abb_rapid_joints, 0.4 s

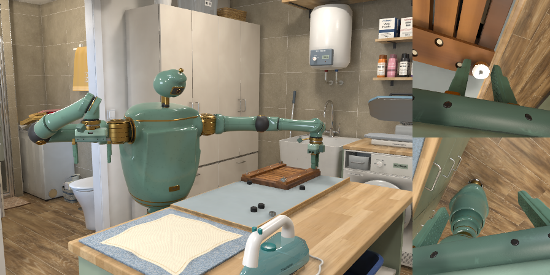R joints 100 102 -59 133 -127 147 -173, 267 -420 212, 0 0 -100, -50 -87 0, 110. L joints 93 78 -85 45 124 -107 -160, 400 721 63, 0 0 -100, -31 95 0, 33. Torso joints 289. Base. Camera 1646 -877 497, -81 58 -14, 58 81 0
T_ROB_R: MoveAbsJ [99.7,101.9,-59.4,133.4,-126.7,146.6,-173.1], vmax, fine, tool0;
T_ROB_R: g_MoveTo 110.0;
T_ROB_L: MoveAbsJ [93.3,77.6,-85.3,44.9,123.9,-107.0,-160.3], vmax, fine, tool0;
T_ROB_L: g_MoveTo 33.1;
Set_torso [288.8];
Set_base [0.0,0.0,0.0];

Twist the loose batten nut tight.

T_ROB_R: MoveAbsJ [99.8,102.0,-59.5,133.4,-126.6,146.5,-173.1], vmax, fine, tool0;
T_ROB_L: MoveAbsJ [96.9,77.5,-90.5,44.8,125.3,-106.3,-108.1], vmax, fine, tool0;
